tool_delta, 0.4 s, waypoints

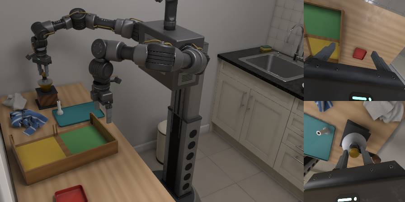R -638 798 1721, 0 100 0, -91 0 41, 38. L -178 684 1095, 0 100 0, 53 0 -85, 110. Base. Camera 1010, 2 49 87, 100 -5 0

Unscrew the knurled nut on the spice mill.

R500500499500500616500 L500500500
